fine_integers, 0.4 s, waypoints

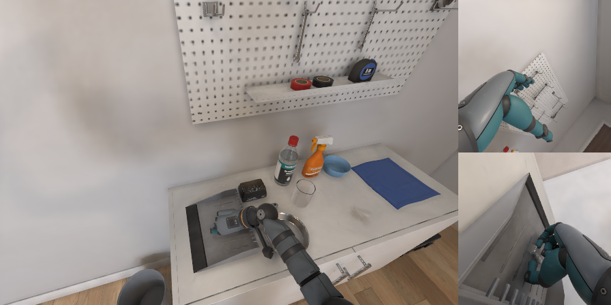R 461 -100 3, 52 0 -86, 0 100 0, 14, tips 17 26 106, 17 68 107, 6 44 74, -10 40 66, -21 39 60. L 323 138 695, 2 -98 17, -92 -8 -39, 96, tips 15 12 123, 21 -106 124, 4 -106 125, -13 -107 122, -28 -104 102. Head -16 41. Camera 135 -22 659, 72 -21 -66, -28 -96 0
46066,-9982,340,11,25993,-44,1429,1714,2631,10636,1744,6762,10739,617,4358,7439,-990,4032,6605,-2135,3919,5981,32317,13803,69528,9009,-13405,16120,9600,1502,1195,12310,2112,-10563,12425,397,-10616,12531,-1257,-10691,12154,-2816,-10436,10223,-2790,7180

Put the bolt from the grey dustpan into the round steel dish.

46074,-9987,268,1,25992,-59,913,1750,2814,10628,1768,6166,10821,611,4362,7465,-999,4059,6581,-2152,3950,5959,32321,13812,69525,9006,-13417,16126,9600,1502,1195,12310,2112,-10563,12425,397,-10616,12531,-1257,-10692,12154,-2815,-10436,10223,-2790,7180
